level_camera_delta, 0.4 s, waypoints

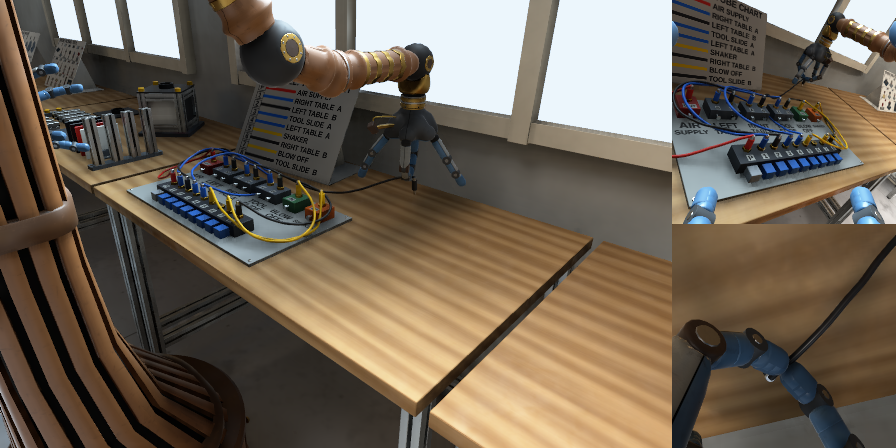R 182 427 1136, 0 100 0, 32 0 95, 0, tips 0 -9 165, 121 0 175, 0 10 165, -132 0 169. L -663 261 1172, 98 -1 19, 5 -95 -32, 195, tips 0 110 179, 110 0 179, 0 -109 179, -109 0 179. Camera 505, 0 44 90, 100 0 0

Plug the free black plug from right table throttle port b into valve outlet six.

R496497500500501500500t500506496i499500500m500492495r500500500 L500500500500500500500t500501500i500500500m500500500r499500500
